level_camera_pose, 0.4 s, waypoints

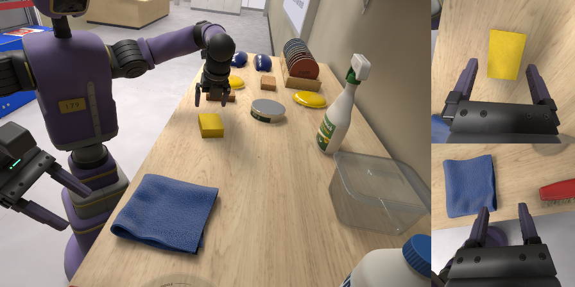R -172 285 226, 71 70 -4, -20 15 -97, 41. L 17 328 662, -6 95 29, 98 0 20, 68. Camera 423, 6 58 81, 100 -10 0
R457571306571570496480515403041 L504582416494595529598500520068

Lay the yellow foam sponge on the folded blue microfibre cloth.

L505588416494595529598501519068
